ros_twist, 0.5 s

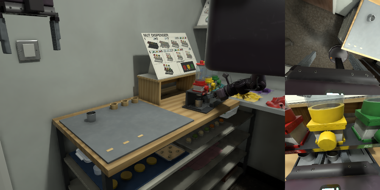R 335 -683 52, 89 -11 -45, -12 -99 0, 44. L 520 202 388, 0 0 -100, 0 -100 0, 110. Base. Camera 21 451 411, 55 -78 -30, -82 -57 -1

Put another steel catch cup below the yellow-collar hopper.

right_twist: {linear: {x: 0.013, y: -0.001, z: -0.006}, angular: {x: 0.00, y: 0.00, z: 0.00}}
right_gripper: {position: 0.038}
left_twist: {linear: {x: 0.000, y: 0.000, z: 0.000}, angular: {x: 0.00, y: 0.00, z: 0.00}}
left_gripper: {position: 0.110}
cmd_vel: {linear: {x: 0.000, y: 0.000}, angular: {z: 0.000}}
